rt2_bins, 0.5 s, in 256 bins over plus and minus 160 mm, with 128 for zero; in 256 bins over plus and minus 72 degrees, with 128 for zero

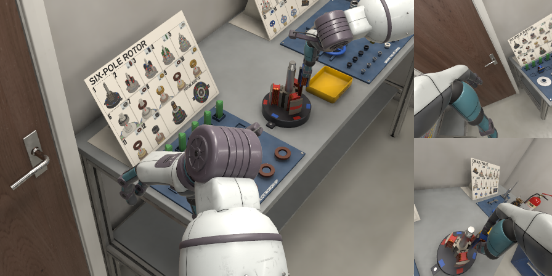R 645 -451 173, 10 4 -99, 35 -94 -1, 9, tips 21 38 153, 23 79 154, 9 55 79. L 588 357 436, 0 0 -100, -100 0 0, 119, tips 21 14 152, 30 -130 154, 6 -130 154. Camera 219 851 1242, 36 -60 -72, -86 -51 0

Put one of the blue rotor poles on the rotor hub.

0 127 128 118 128 128 128 255 128 128 128 128 128 128 128 128 128 128 127 128 128 128 128 0 128 128 128 128 128 128 128 128 128
